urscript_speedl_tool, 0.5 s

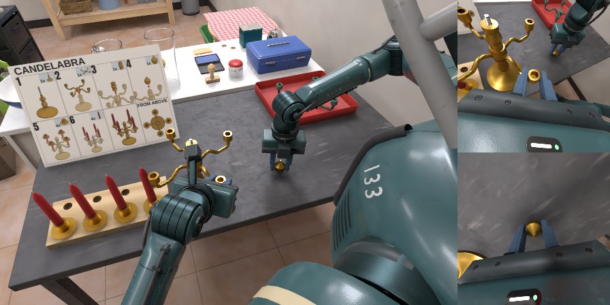R 130 609 545, 1 100 0, 100 -1 -9, 31. L -32 473 380, 25 57 78, 95 0 -31, 23. Base. Camera 635, -2 71 70, 100 3 0

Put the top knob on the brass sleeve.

speedl(in_tool([0.001, 0.000, -0.119, 0.00, 0.00, 0.00]), a=5) # right
rq_move(255) # right
speedl(in_tool([0.000, 0.000, 0.000, 0.00, 0.00, 0.00]), a=5) # left
rq_move(253) # left
set_base([0.000, 0.000, 0.000])
